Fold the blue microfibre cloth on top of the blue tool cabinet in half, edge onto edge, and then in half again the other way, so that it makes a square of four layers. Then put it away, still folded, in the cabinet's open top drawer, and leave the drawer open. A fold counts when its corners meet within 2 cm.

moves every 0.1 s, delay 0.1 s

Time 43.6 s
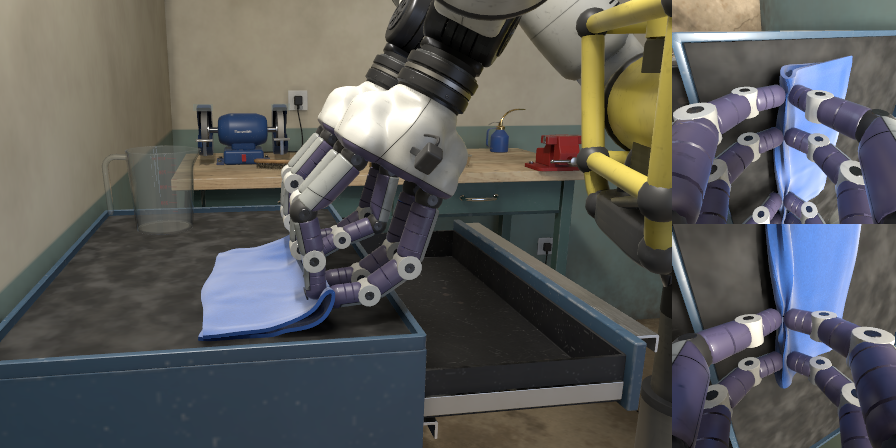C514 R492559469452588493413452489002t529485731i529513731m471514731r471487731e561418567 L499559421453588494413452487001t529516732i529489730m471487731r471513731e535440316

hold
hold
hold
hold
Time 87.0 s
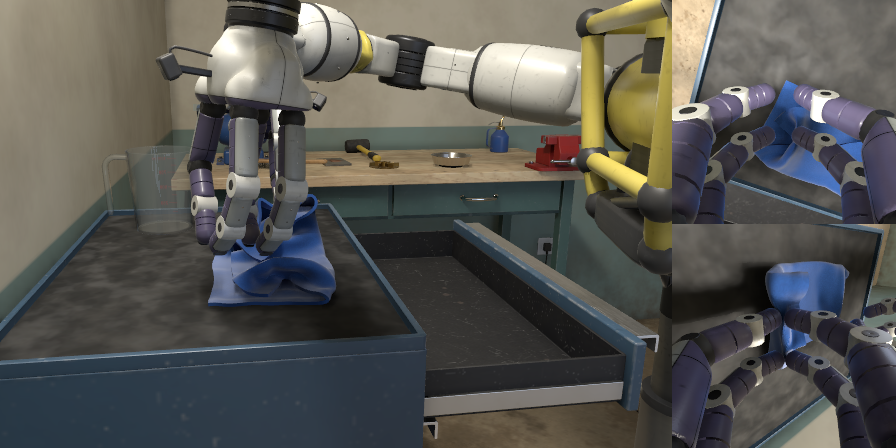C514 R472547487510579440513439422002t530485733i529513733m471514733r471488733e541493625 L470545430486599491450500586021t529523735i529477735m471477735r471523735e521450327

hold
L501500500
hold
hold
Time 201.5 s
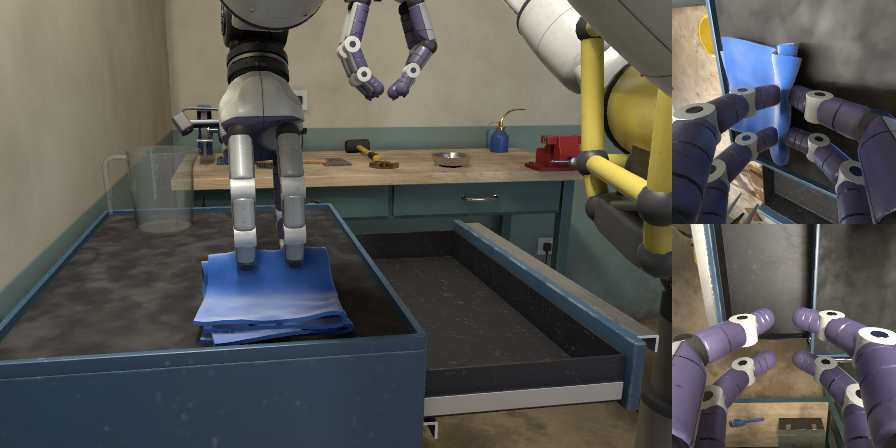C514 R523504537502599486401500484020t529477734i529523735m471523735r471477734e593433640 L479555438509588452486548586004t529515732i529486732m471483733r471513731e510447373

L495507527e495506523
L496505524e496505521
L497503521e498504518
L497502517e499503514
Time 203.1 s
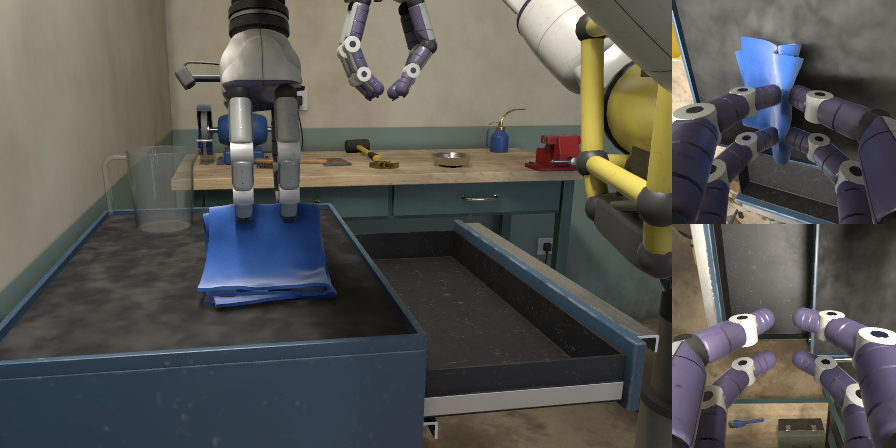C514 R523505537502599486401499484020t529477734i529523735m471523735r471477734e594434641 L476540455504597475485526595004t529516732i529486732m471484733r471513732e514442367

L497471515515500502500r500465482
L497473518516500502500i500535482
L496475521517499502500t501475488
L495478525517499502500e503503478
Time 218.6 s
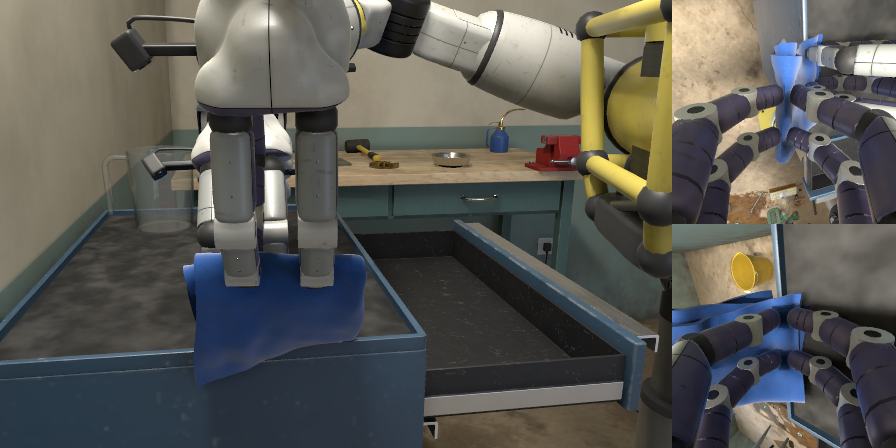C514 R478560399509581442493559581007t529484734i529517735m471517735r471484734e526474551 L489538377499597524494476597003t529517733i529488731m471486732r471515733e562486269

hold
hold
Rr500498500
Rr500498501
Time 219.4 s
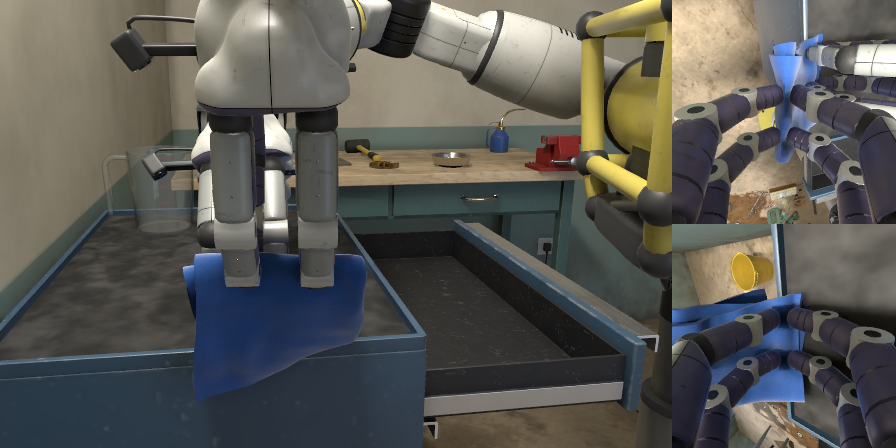C514 R478560399509581442493559581008t529484734i529517734m471517735r471483735e526474551 L489538377499597524494476597003t529517733i529488731m471486732r471515733e562486269

Ri500505501
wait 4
Rt501499500
L500500500500501500500
L499500500500502499500
L499500499501504498500
Ri500504502m500503500 L498500499501505497500
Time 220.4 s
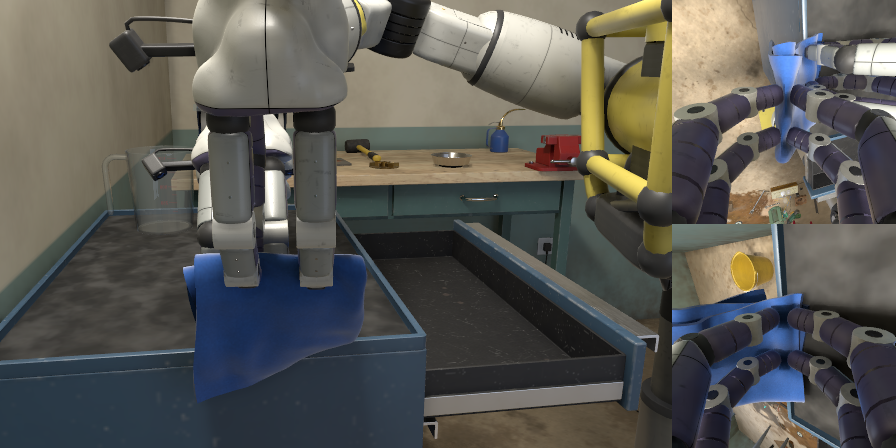C514 R478560399509581442493559581008t530483734i529517734m471517735r471483735e526474551 L489538377501597524497476597003t529517733i529488731m471486732r471515733e562486270

L498500499501505497500
Rm500503501 L498500500502506497500
L499500500502506498500
L498501499501505498500
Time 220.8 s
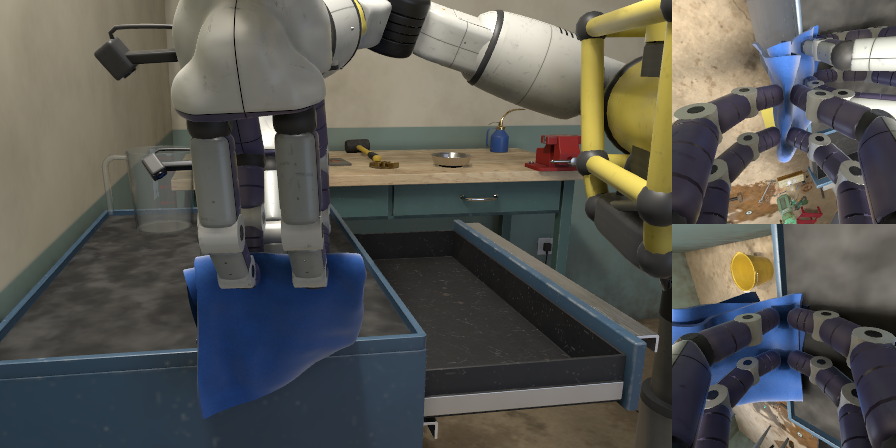C514 R478560399509581442493559581008t530483734i529517734m471517734r471483735e526474551 L488538377507596527503473596003t530517733i529488731m471486732r471515733e560486271

Ri500505502r500499500 L499501500501505497500
L498500500501505497500
L498500499501505497500
L499500500501505497500
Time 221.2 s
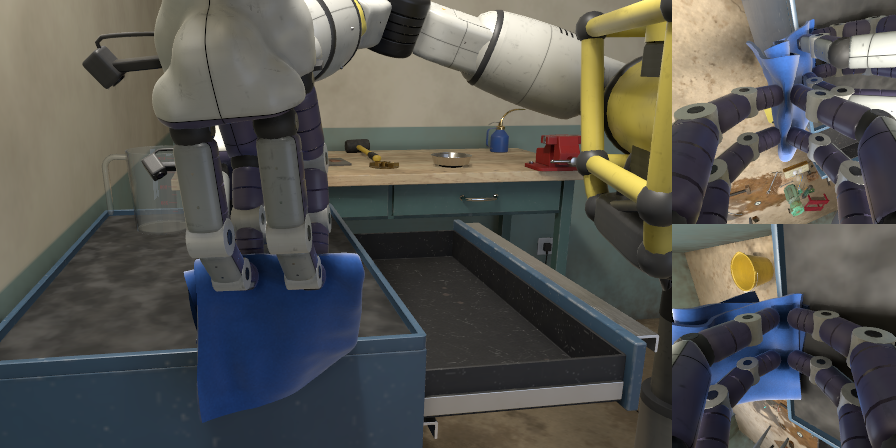C514 R478560399509581442493559581009t530483734i529517734m471517734r471483735e526474551 L488538377513595528509471595003t530517733i529488731m471486732r471515733e557486272

Rm500503502 L499501500501505498500
L499501500501504499500
hold
hold
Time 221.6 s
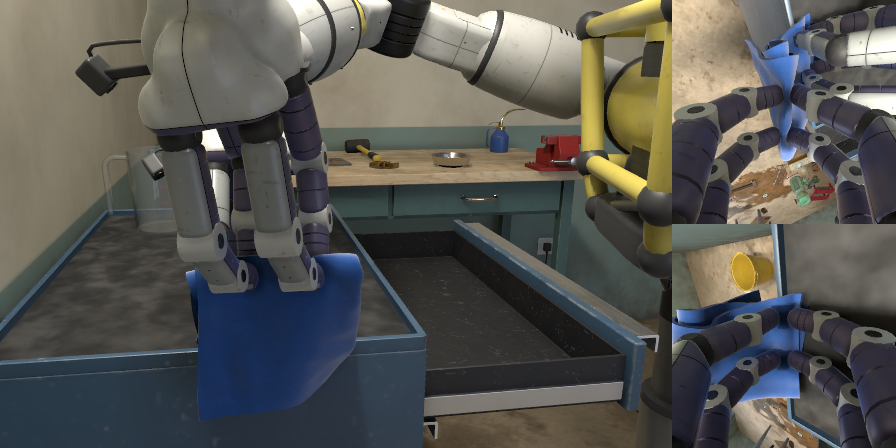C514 R478560399509581442493559581009t530483734i529517734m471517735r471483734e526474551 L488538377516595528513470594003t530517733i529488731m471486732r471515733e556486273

hold
Rr500500501
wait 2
Ri500504503
hold
Rr500500499 L500500499
L501505494501500501500
Ri500504501 L503511489501499502500
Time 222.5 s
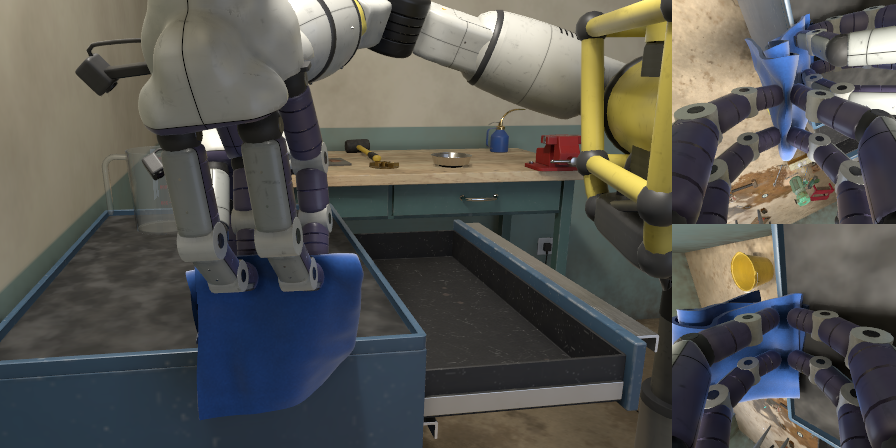C514 R478560399509581442493559580008t530483734i529516735m471517735r471484734e526474551 L488539377516595528513470594003t530517733i529488731m471486732r471515733e557487272

Rr500499500 L504516486501498503500
R500503499500500500500i500505501 L504517487501497503500
L504516490501497503500e518511489
L503515492501497502500e516508491
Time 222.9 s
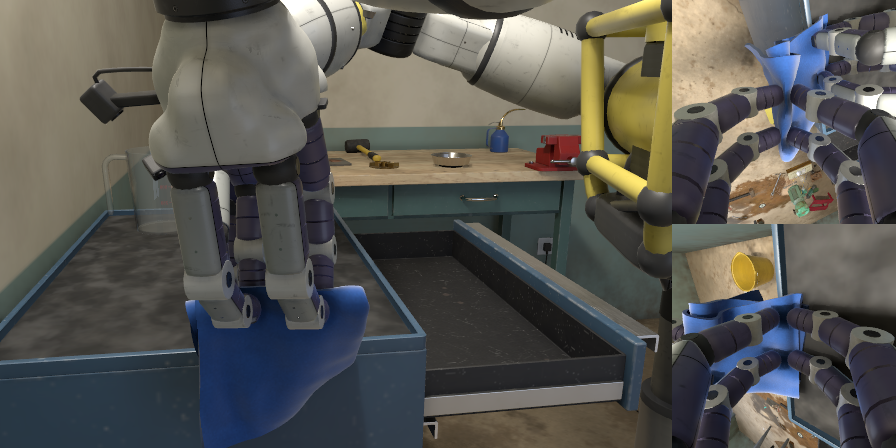C514 R478560399508581442493559580008t530483734i529516735m471517735r471483734e526474551 L489546371510595530510469594003t530517733i529488731m471486732r471515733e564492267

L501509495501498501500
L500503498
hold
Rm500502500 L500500500499500500500
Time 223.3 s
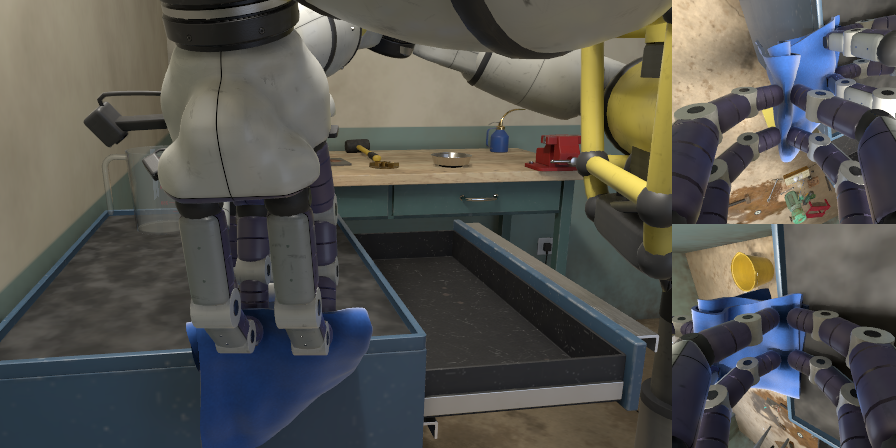C514 R478560399509581442493559580008t530483734i529516735m471517735r471483734e526474551 L490548370509595531508468594003t530517733i529488731m471486732r471515733e567494266

hold
hold
hold
R499502504m500502501 L500504503500497502500
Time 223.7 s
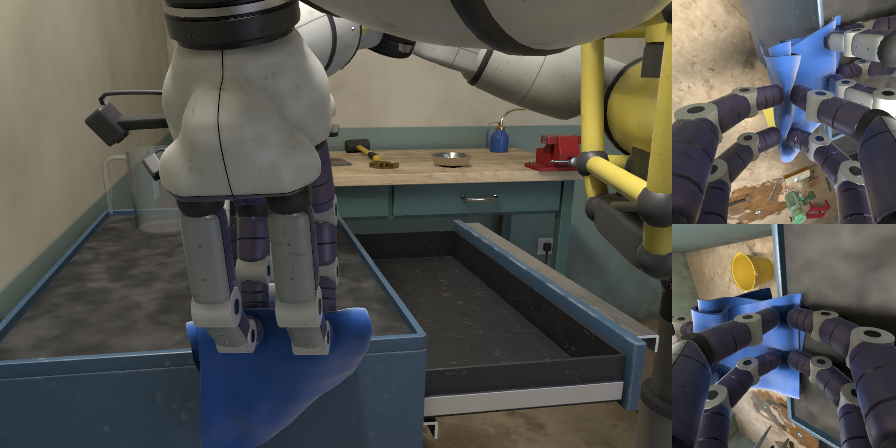C514 R478560399508581442493559580008t530483734i529516735m471517734r471483734e526474551 L490548370509595531508469595003t530517733i529488731m471486732r471515733e567493266

R498502508501500500500 L500509506500493504500
R497502514i500506501 L501511510499491504500
R497502517502500500500 L500511513499491503500
R496502522502500500500e502492512 L498509519500492502500
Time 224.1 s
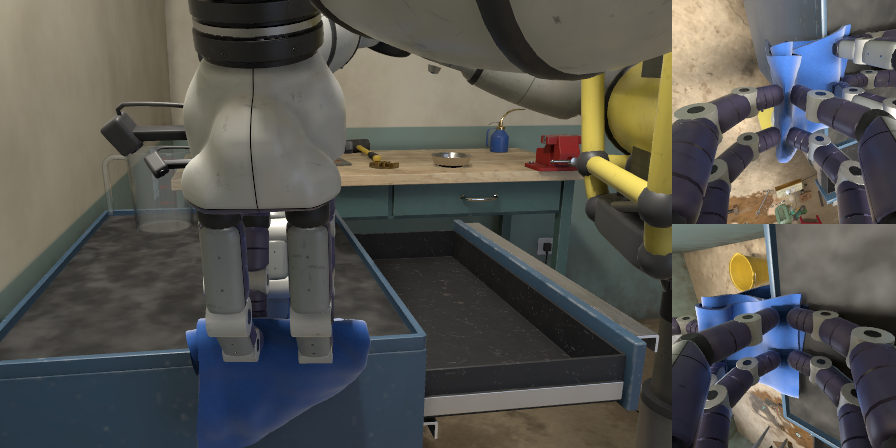C514 R477560404508582443492558581008t530483734i529516734m471517734r471483734e526473555 L489552374500596530498470596003t529517733i529488731m471486732r471515733e568495265

R496502524503500500500e502493513 L497506522501492501500
R495502527503500500500e502494516 L496504525501493500500
R494503529503500500500i500505502 L496503527501495500500
R493502531 L495503530501497500500
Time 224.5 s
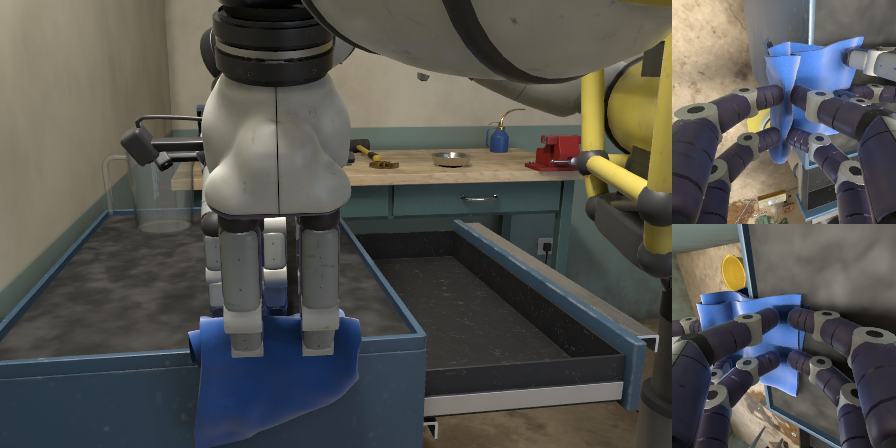C514 R475560415507583445492555583009t530483734i529517734m471516734r471483734e527470562 L488554384497595530489470595003t529517733i529488731m471486732r471515733e562491268

R494502533i500505503m500503502 L495503530501498500500
R495502533 L495502531501498500500
R494502533e503499523 L495502532501498501500
R494502534502499499500 L495502533e479486517
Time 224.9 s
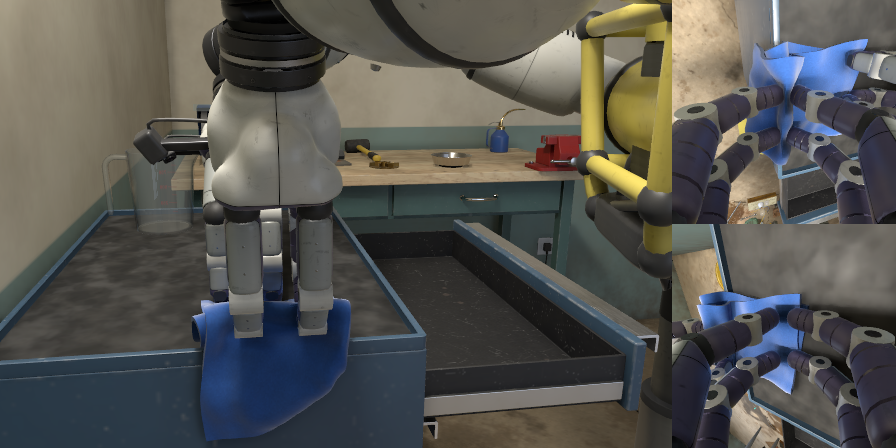C514 R473560428507584446492555583008t530483734i529516734m471516735r471483734e528470573 L486556398496596529486470594003t529517733i529488731m471486732r471515733e553487275

R493502535m500503501 L494502533501499501500e479485518
R493502535 L494502533501499500500
R494503536 L494502534501499500500
R494503536502500500500 L495501534
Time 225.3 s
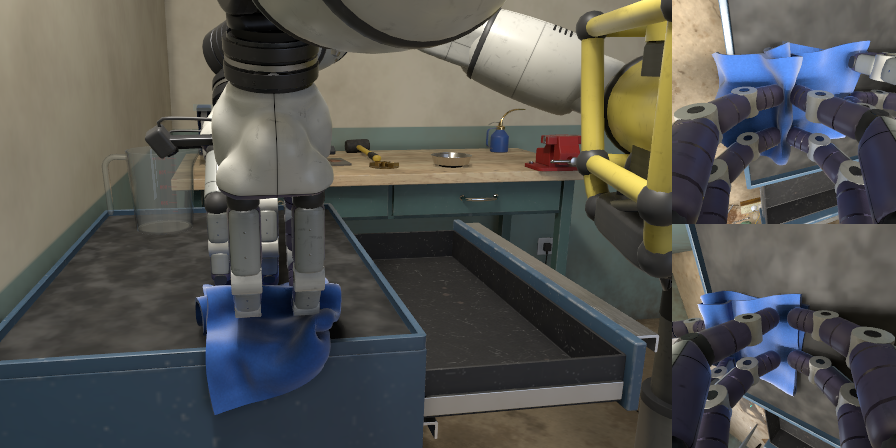C514 R471560442507584446492554584008t530483734i529517735m471516735r471483734e530470584 L483557412496596529485471594003t529517733i529488731m471486732r471515733e542480284

R494502535 L494501533e479489522
R494502534502500499500 L494501532e480488523
R494503533502500499500 L494501531500500501500
R494503532m500503500e506499517 L495502530
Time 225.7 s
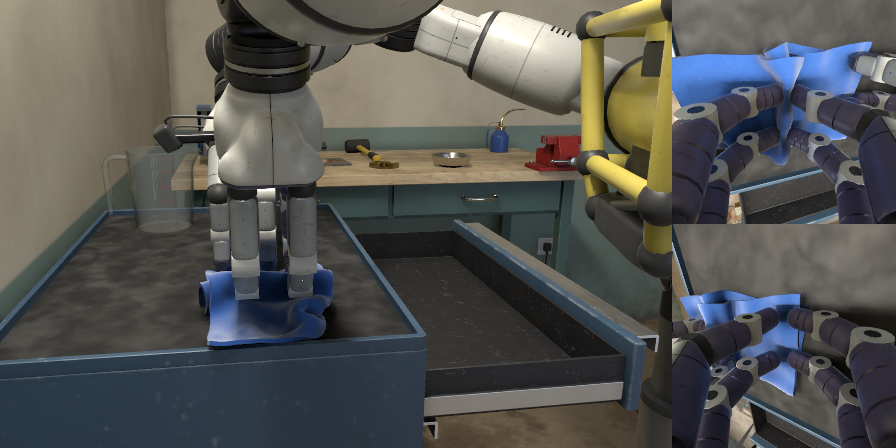C514 R469560456507585448492553585008t530483734i529517735m471516735r471483734e532470593 L481557426496596528485471595003t529517733i529488731m471486732r471515733e533475294

R495503531502500500500i500506502 L495501529500499500500
R495502529503500500500 L495501528500499500500
R495502528 L496501528499500500500
R495503527502500499500m500503501 L496501526e485490524
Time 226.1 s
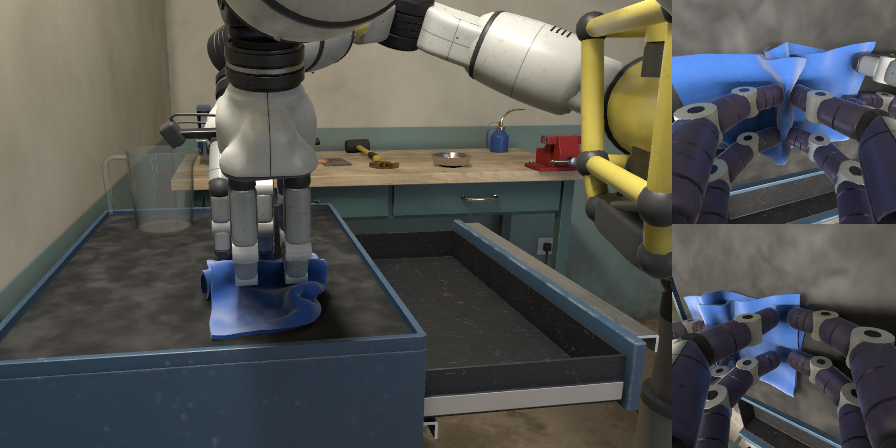C514 R467560468506586449491551586008t530483734i529517735m471517734r471483734e535470600 L479558438497596527485473595003t529517733i529488731m471486732r471515733e524472306

R495503526502500499500 L496501524499500501500
R496502523502500500500 L496500521
R497503519502500500500 L497501517500499500500
R498502511 L498500510
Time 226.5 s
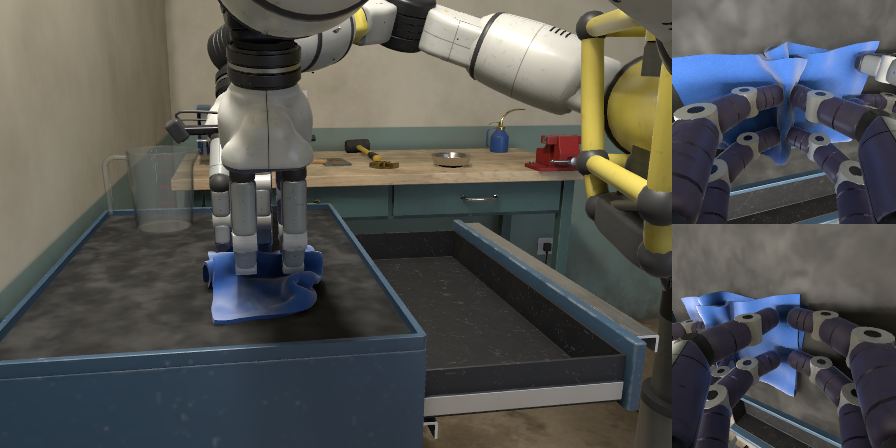C514 R465560477506587451491550586008t530483734i529516735m471517734r471483734e537470606 L477558447497597525485475596003t529517733i529488731m471486732r471515733e519469315

L499500504500500500500
hold
hold
R500503502498500499500i500506502m500502502 L500491502504500502500
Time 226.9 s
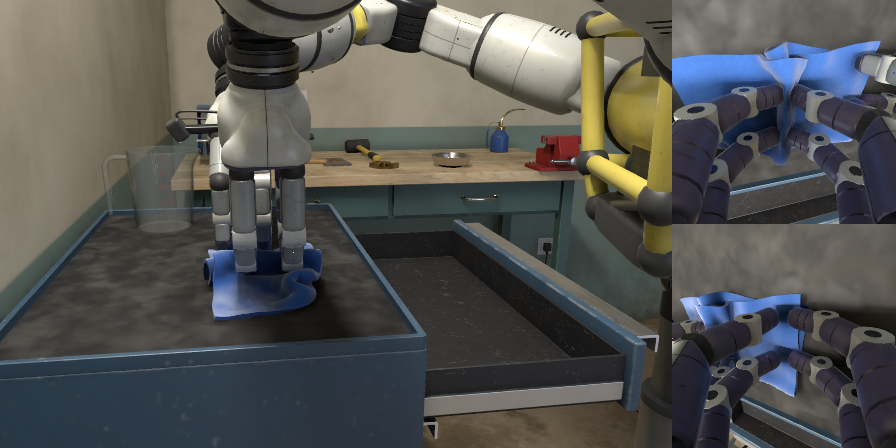C514 R465560478506587451491549587009t530483734i529517735m471517734r471483734e537470606 L477558448497597525485475596003t529517733i529488731m471486732r471515733e518468316

R500503503495500499500e501510510 L499482505507500504500
R500503503494500499500 L499477507508500506500
R500503503494500499500m500502501 L500478509508500506500e511497487
R499503502495500498500 L499478511508500506500
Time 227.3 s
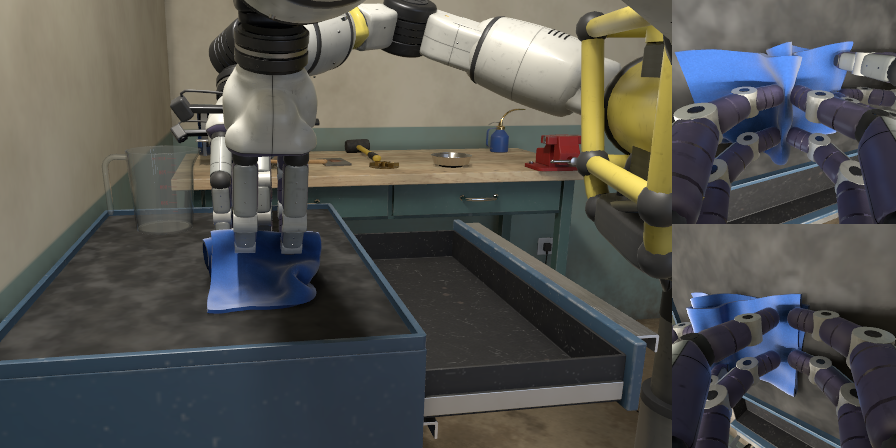C514 R465560479507583445492555583009t530483734i529517735m471517735r471483734e538474611 L477549451490593535488464593003t529517733i529488731m471486732r471515733e522468310

R499503501496500498500 L499479513507500506500
R500503501497500499500 L498479514506500505500
R500502501497500499500 L498480514505500504500
L498482514503500503500m500537481
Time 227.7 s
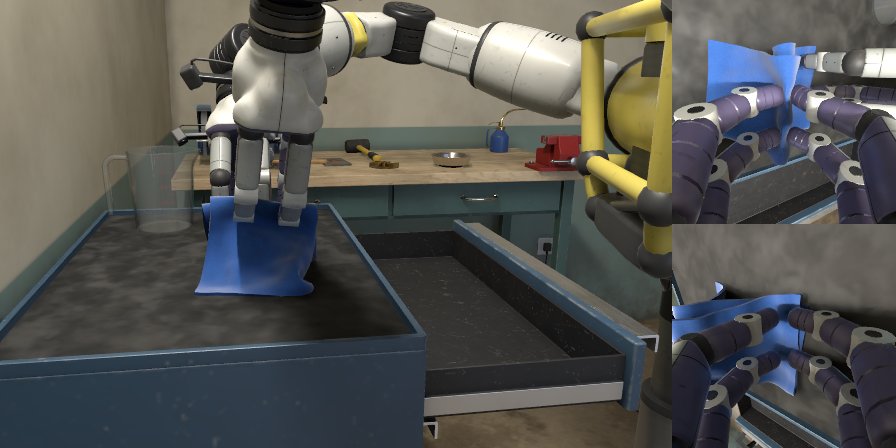C514 R465560479508580441493559580009t530483734i529517735m471517735r471483734e538478613 L476540457483589542491456589003t529517734i529488731m471486732r471515733e524467309

Rm500502500 L498486512502501502500
Ri500505502 L499492507
L500498502501500501500
Rt499501500m500501500 L500500500
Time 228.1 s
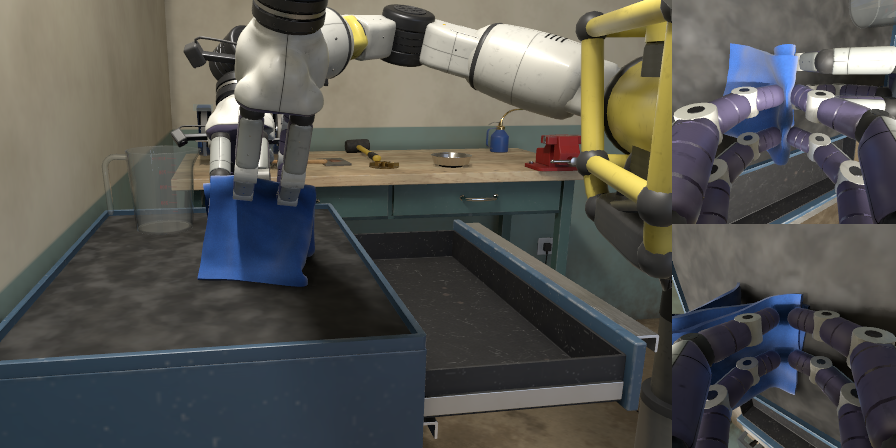C514 R465560479509580441493560580009t530483734i529517735m471517735r471483734e538478614 L475536461481588543492455589003t529517734i529488731m471486732r471515733e523465311

hold
R500503500 L499500500501500500500
hold
Ri500504502
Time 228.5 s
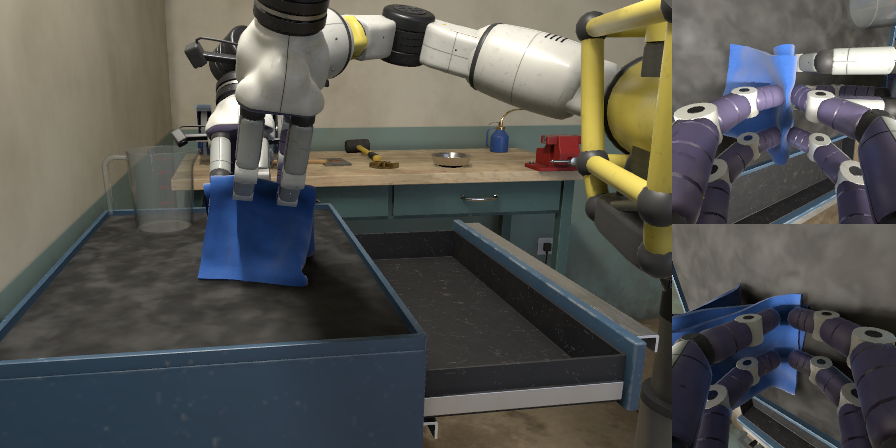C514 R465560479508580441493560580008t529484734i529517735m471517734r471483734e538478614 L475536461481588544492454589003t529517734i529488731m471486732r471515733e523465311

R501503501 L500500501
R505503506500504500500 L500499505501504500500e499499502
R510502513501509500500m500501501 L501499510501509499500
R512501519501511500500m500501501 L502499515500511499500
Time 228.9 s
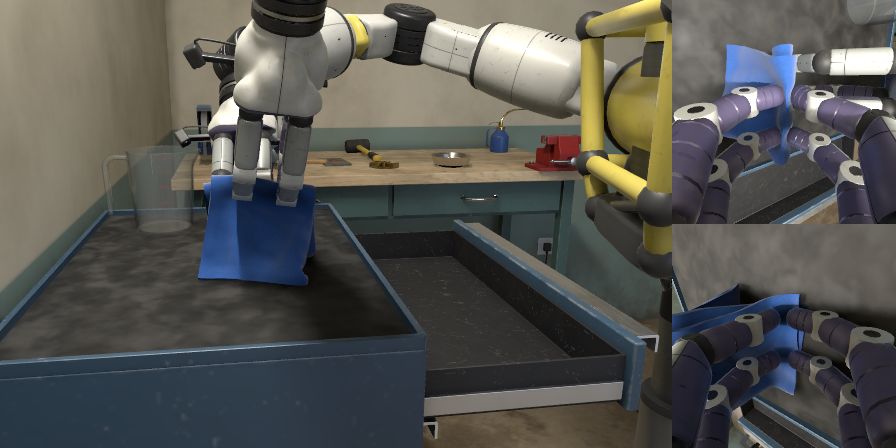C514 R466560481505580441498560580006t529484734i529516734m471517734r471483734e541476617 L475536463484588545498454589003t529517734i529488731m471486732r471515733e523466312

R510502521501510500500i500506502 L502500517500510499500
R507502522500509499500i500506502e518488520 L500500518500508499500
R506502523500507499500 L500500518500507499500
R505502523500506499500 L499499520499506499500
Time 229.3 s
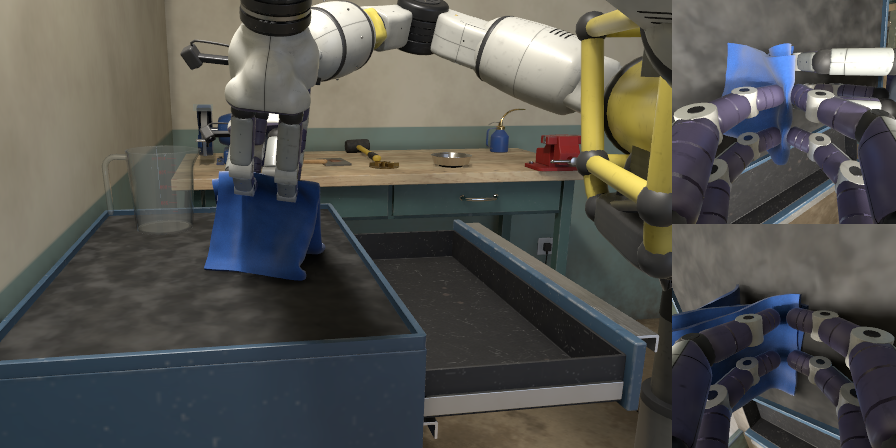C514 R469560490496580441508559580007t529484734i529516735m471516735r471483734e550470627 L476536470492588546509454589003t530517734i529488731m471486732r471515733e517467319

R504502523501505499500 L500500521499504499500
R502502523i500507502 L498501522
R501502523m500502501 L498500521500501500500e491496521
R499502521 L497500520500501499500e492496520
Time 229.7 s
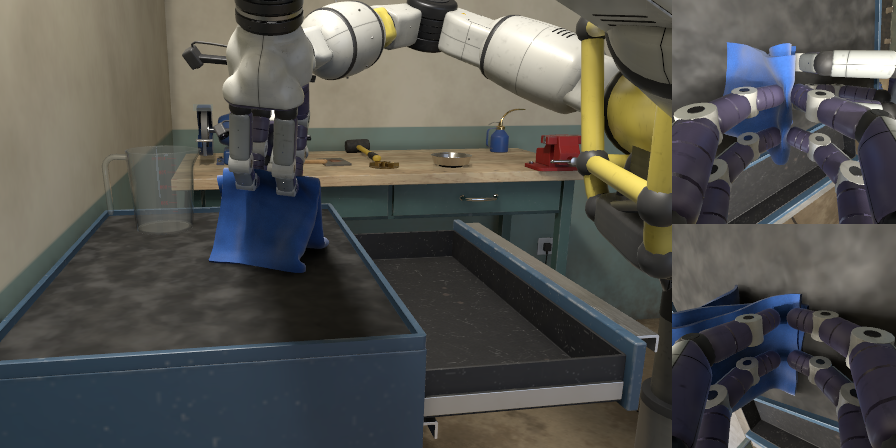C514 R470560499493581441512559580007t529484734i529517735m471516735r471483734e555470633 L476536479495589545512456589003t530517734i529488731m471486732r471515733e512466328

R497502518500500499500 L497500518e494497516
R497502512 L498501511501500500500
hold
hold
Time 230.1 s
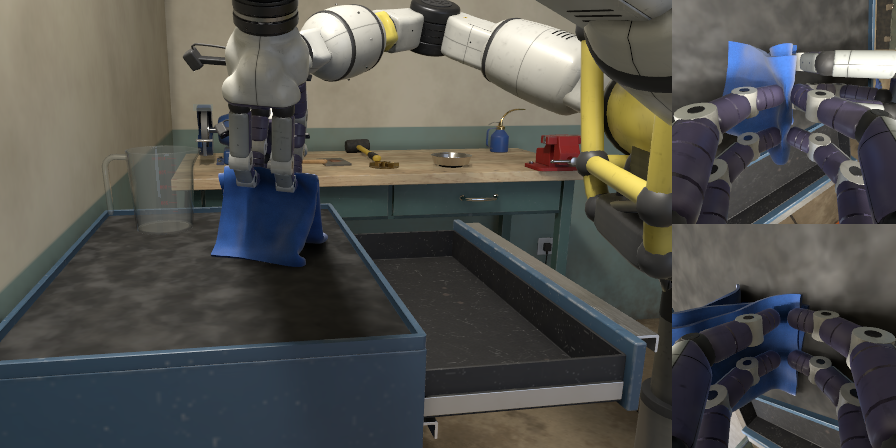C514 R470560504494580441512560579008t529484734i529517734m471517735r471483734e557472636 L475536484496589545511456589003t530517734i529488731m471486732r471515733e511465333

Rm500502500
hold
hold
L498499500501501494500
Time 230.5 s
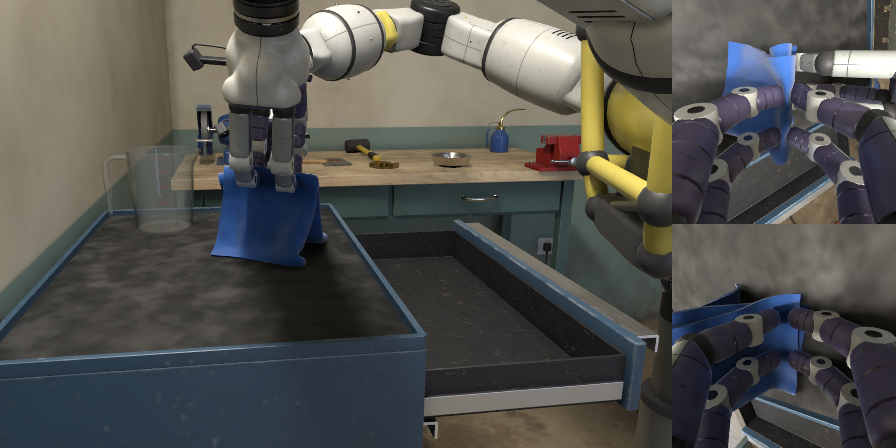C514 R470560504494581441512559580008t529484734i529517735m471517734r471483734e557472636 L475536484496589545511455589003t530517734i529488731m471486732r471515733e511465333

L497498501501501487500
Ri500505502 L495499501500501483500
L496500502500500483500
L497499502499500485500
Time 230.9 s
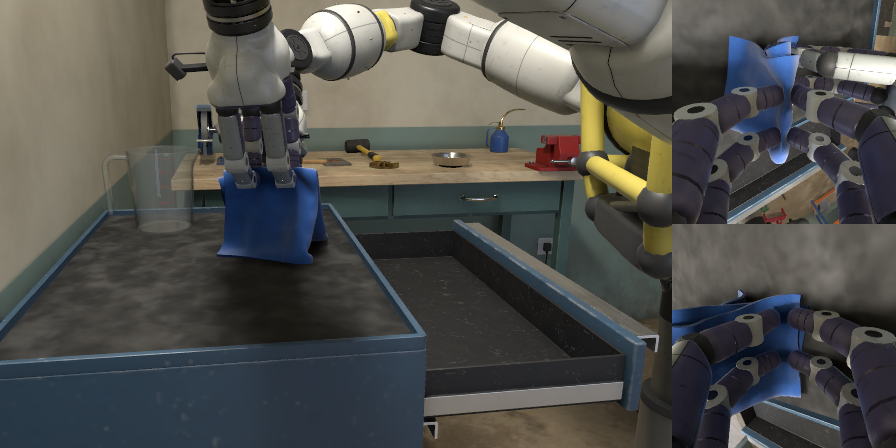C514 R470560504494581441512559580008t529484734i529517734m471517734r471483734e557471636 L475535484515588546502454589003t529517734i529488731m471486732r471515733e506472337

Rm500501501 L497500501499501487500
L498500501499500492500
Rr500501500 L500500500500500497500
hold
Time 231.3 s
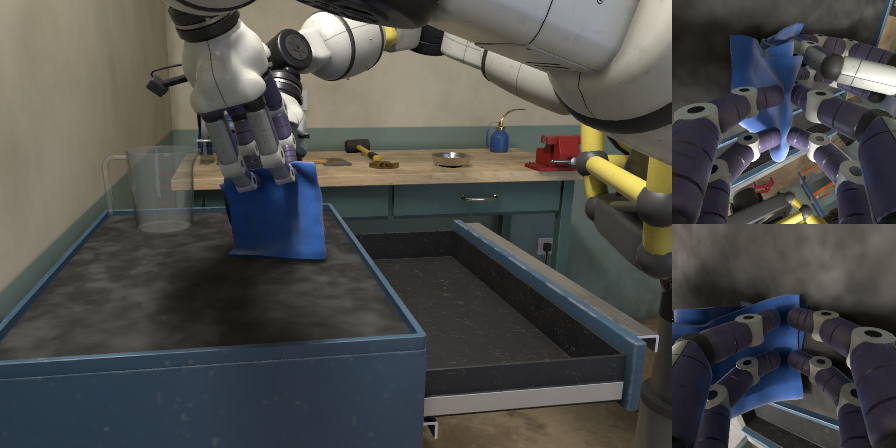C514 R470560504494581441512559580008t529484734i529517734m471517735r471483734e557471636 L475535485526586545496455589003t529517734i529488731m471486732r471515733e504475341

hold
hold
Ri500505502
Rr500500501
R499503502 L500500502500500503500
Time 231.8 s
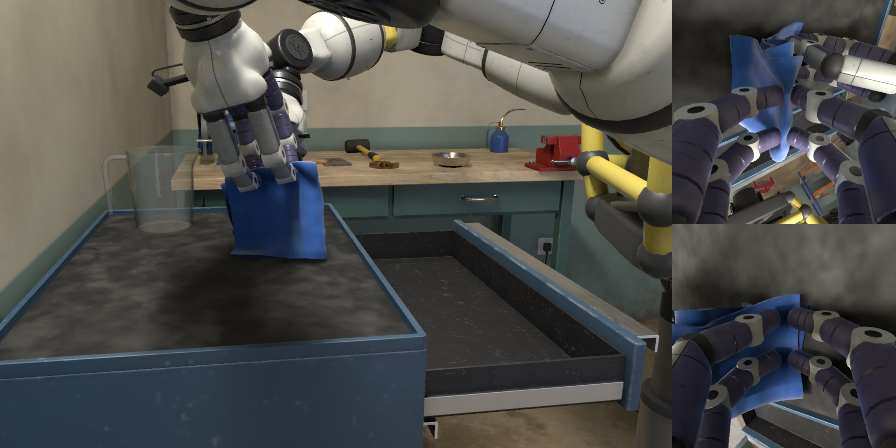C514 R470560504494581441512559580008t529484734i529517735m471517735r471483734e557472636 L475535485525586545497455589003t529517734i529488731m471486732r471515733e504475341

R499503504 L501498504500500510500e507484496
R498502506i500505502 L502498506500500516500
R498502508 L503497508500500519500
R498502509r500500499e503499503 L502501508499499519500
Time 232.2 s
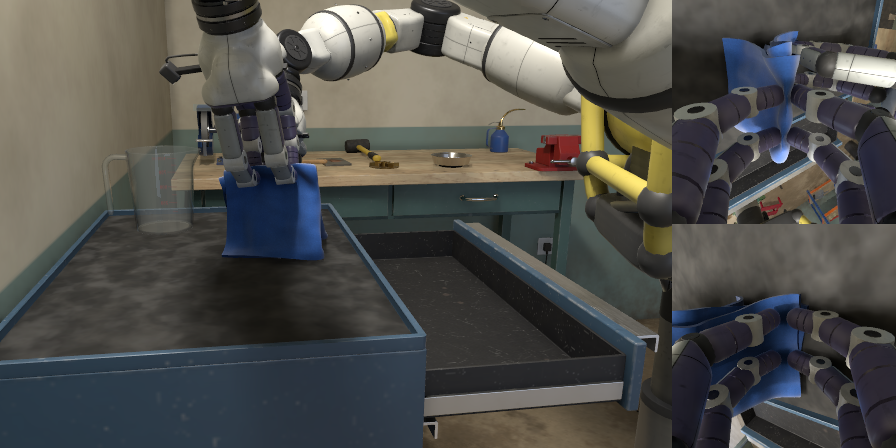C514 R469560506494581441512559580007t529484734i529516735m471517735r471483735e557472637 L475535487509589544505455589003t530517734i529488731m471486732r471515733e507468339

R498502510 L502503508500500519500
R498502510i500506502 L503503508500500518500
R498502509 L503505507500500517500
R498502507i500506502 L502504505500500512500
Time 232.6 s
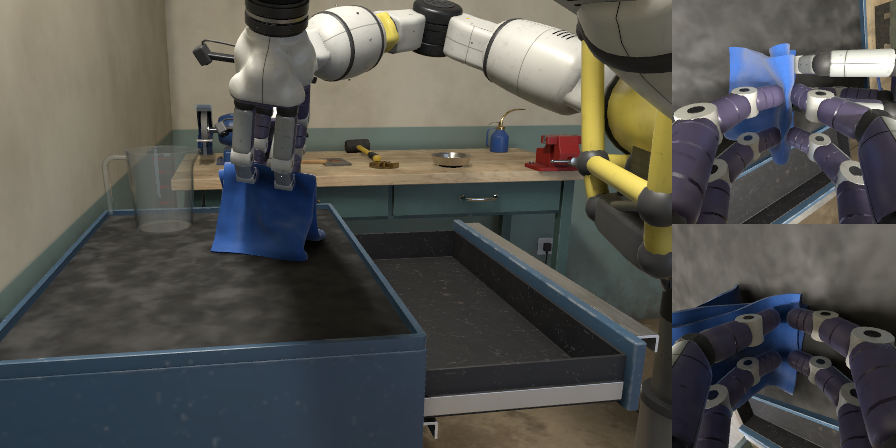C514 R469560510494580441512559580007t529484734i529516735m471517735r471484734e559473639 L474537490485589543516459590003t530517734i529488731m471486732r471515733e511459339

Rm500502500 L501502502500500506500
hold
hold
hold
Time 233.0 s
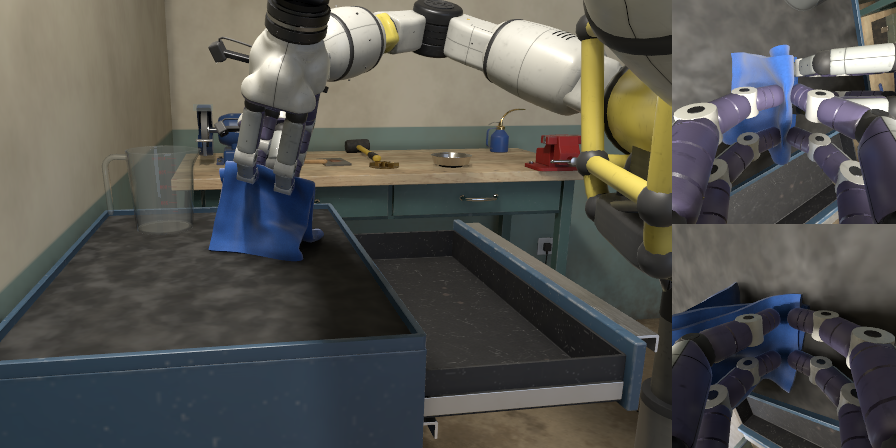C514 R468560511494581441512559580008t529484734i529517735m471517734r471484734e559473639 L474537491480588543518460590003t530517734i529488731m471486732r471515733e512458339

hold
L500500500
hold
Rm500501501
hold
hold
L500500500500501501500
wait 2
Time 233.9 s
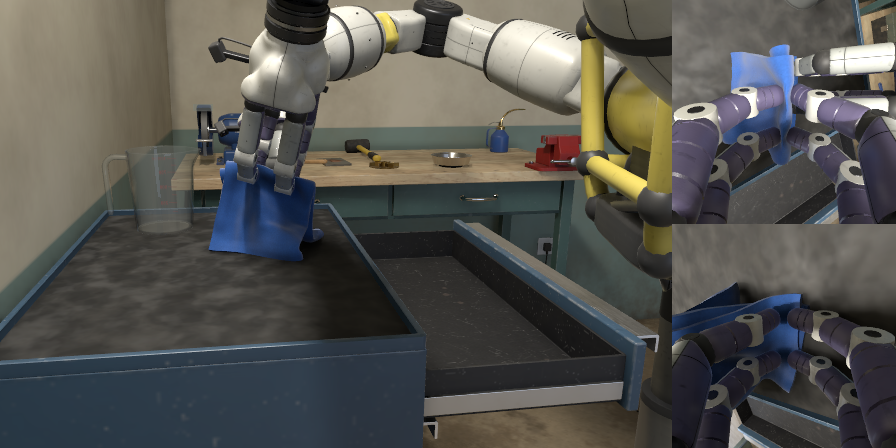C514 R468560511494581441512559580008t529484734i529517735m471517735r471484734e559473639 L475537491480588543518460590003t530517734i529488731m471486732r471515733e512458339

hold
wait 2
R500499501 L499495498501499495500
R500495502 L498490496501497491500
R499491504 L496485495501496489500
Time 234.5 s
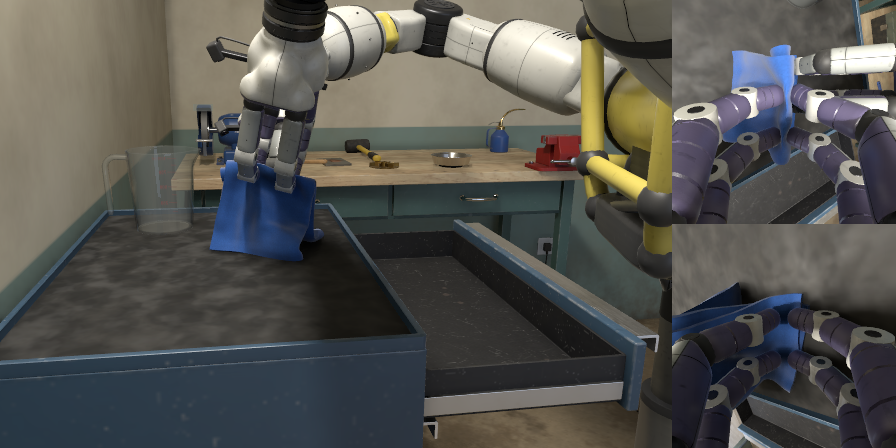C514 R468559511494581441512559580009t529484734i529519735m471517735r471484734e559472639 L474535490485589543514458590003t530517734i529488731m471486732r471515733e511459338

R500488506m500500499 L496483495502494489500e500501498
R501485510i500499499 L494480494503492490500e503497496
R502483512i500496498 L494477493503490491500e504497495
R501485513 L494479494502489493500e504496496
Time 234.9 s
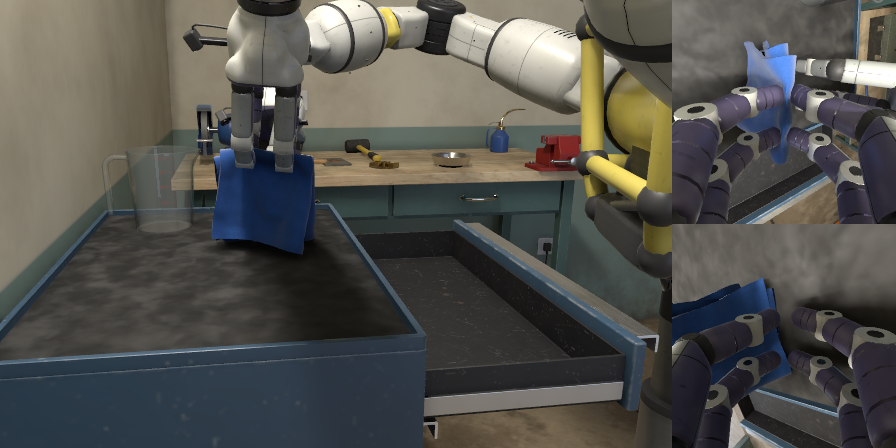C514 R469553515494581441512559580011t529484734i529520735m471517734r471483734e562471641 L473527488493589546497454589003t529517734i529488731m471486732r471515733e512459337

R500489511i500497499 L495484496501490495500e504493498
R500495506 L496492498500494498500e503494499
L499498499500498499500e502497500
Le501499500
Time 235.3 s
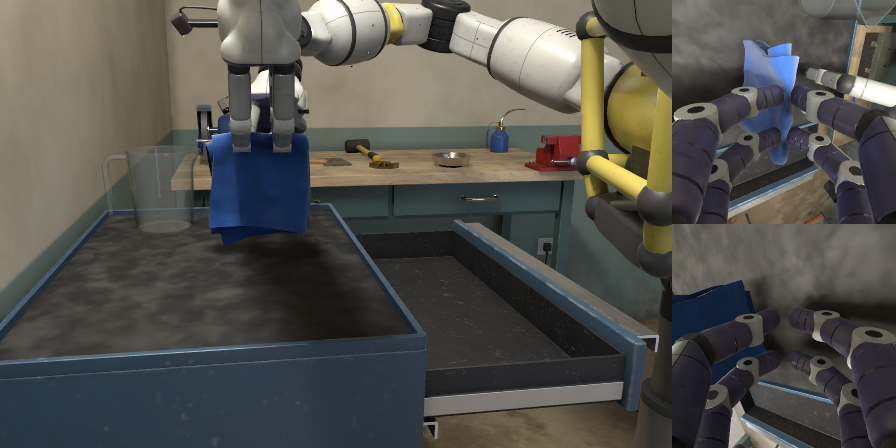C514 R469550518494581441512559580008t529484734i529517734m471517734r471483734e564470643 L471523486493589546486454588003t529517734i529488731m471486732r471515733e513457336

hold
hold
hold
L500500500500499500500
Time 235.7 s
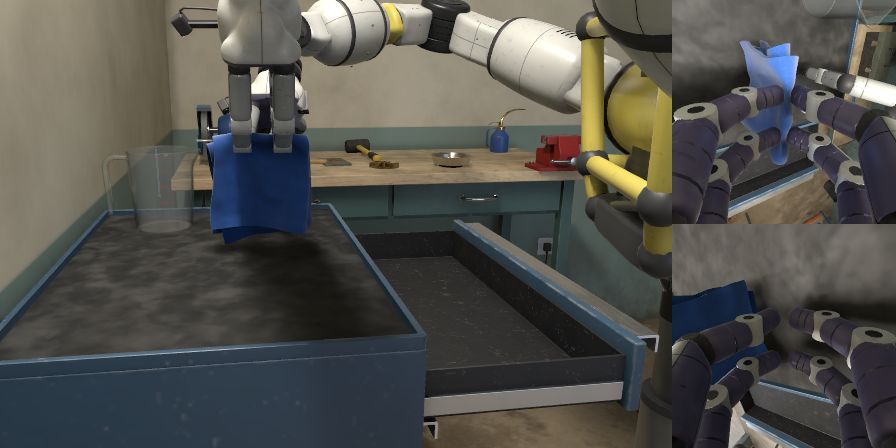C514 R469550518494581441512559580008t529484734i529517734m471517734r471483734e564470643 L471523486493589546486454588003t529517734i529488731m471486732r471515733e514457336

hold
hold
hold
hold
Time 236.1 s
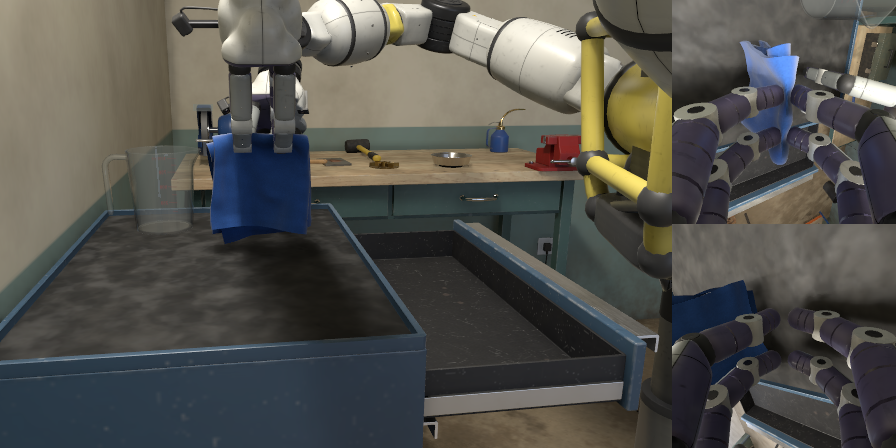C514 R469550518494581441512559580008t529484734i529517734m471517734r471483734e564470643 L471523486493589546486454588003t529517734i529488731m471486732r471515733e514456336

hold
hold
hold
hold
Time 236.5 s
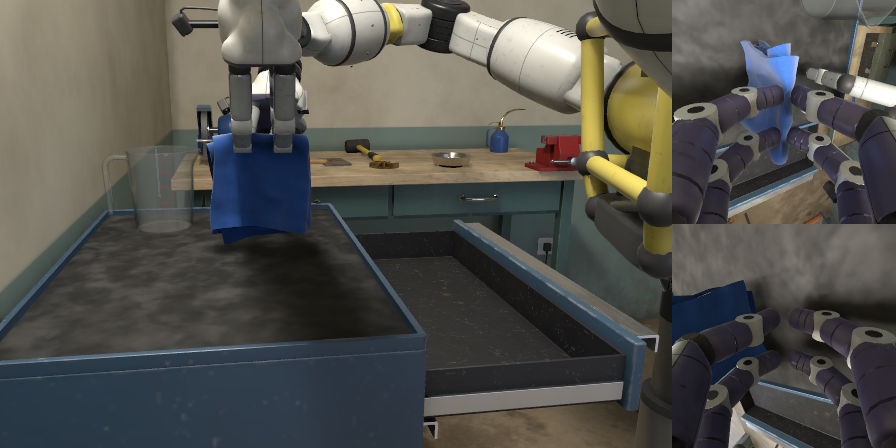C514 R469550518494581441512559580008t529484734i529517734m471517734r471483734e564470643 L471523486493589546486454588003t529517734i529488731m471486732r471515733e514456336

hold
hold
hold
hold
